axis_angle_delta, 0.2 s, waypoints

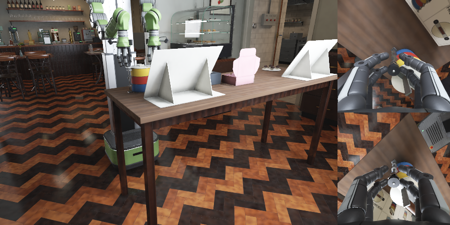R 566 -181 992, 1 -1 -100, -80 61 -1, 20, tips 18 -19 147, 18 18 146, -18 20 147, -18 -21 148. L 588 2 992, 0 0 -100, 69 -73 0, 21, tips 18 19 147, 18 -18 146, -18 -21 148, -18 22 148. Base. Camera 1823 -597 1160, -82 46 -34, 49 87 -2

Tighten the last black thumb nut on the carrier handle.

right position: -0.2 0.1 -0.1; rotation: 0.08 0.10 -0.99 4.5; gripper: 3.4; thumb: 0.0 -0.7 0.0; index: 0.0 0.7 0.1; middle: 0.0 0.5 0.0; ring: 0.0 -0.5 -0.1
left position: 0.1 -0.1 -0.1; rotation: 0.00 0.01 -1.00 6.0; gripper: 3.4; thumb: 0.0 0.6 0.0; index: 0.0 -0.7 0.0; middle: 0.0 -0.3 -0.1; ring: 0.0 0.3 -0.1
base: 0.0 0.0 0.0
